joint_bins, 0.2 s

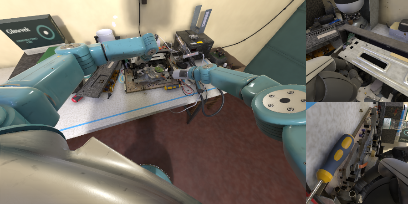R joints 99 -10 -133 35 -162 -24 -151, 702 127 49, 71 28 -64, -37 93 0, 11, tips 15 35 124, 21 59 125, 4 64 125. L joints 88 39 -80 78 48 -92 152, 670 325 63, 46 -16 -87, 19 -94 28, 0, tips 33 -78 94, 29 -109 121, 5 -40 64. Torso joints 184. Camera 187 33 484, 50 26 -83, 45 -89 0

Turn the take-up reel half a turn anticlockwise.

128 128 128 128 128 128 128 0 128 128 128 128 128 128 128 128 128 126 127 128 126 127 130 128 0 128 128 128 128 128 128 128 128 128 128
